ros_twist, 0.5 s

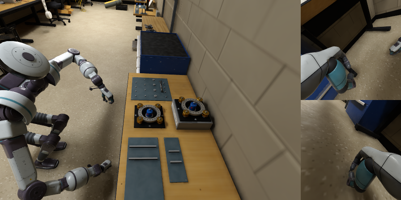R 610 -166 22, 1 0 -100, 59 81 1, 0, tips 24 43 133, 27 70 135, 9 55 81. L 604 294 503, 0 0 -100, -91 42 0, 9, tips 24 -37 133, 27 -79 135, 8 -54 93. Base. Camera 879 -822 1554, 10 74 -66, 99 -6 8

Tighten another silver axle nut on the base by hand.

right_twist: {linear: {x: 0.001, y: -0.001, z: 0.012}, angular: {x: 0.00, y: 0.00, z: 0.00}}
right_gripper: {position: 0.000}
right_thumb: {thumb_x: 0.000, thumb_y: 0.000, thumb_z: 0.000}
right_index: {index_x: 0.000, index_y: 0.000, index_z: 0.000}
right_middle: {middle_x: 0.000, middle_y: 0.000, middle_z: 0.000}
left_twist: {linear: {x: 0.000, y: 0.000, z: 0.000}, angular: {x: 0.00, y: 0.00, z: 0.00}}
left_gripper: {position: 0.009}
left_thumb: {thumb_x: 0.000, thumb_y: 0.000, thumb_z: 0.000}
left_index: {index_x: 0.000, index_y: 0.000, index_z: 0.000}
left_middle: {middle_x: 0.000, middle_y: 0.000, middle_z: 0.000}
cmd_vel: {linear: {x: 0.000, y: 0.000}, angular: {z: 0.000}}
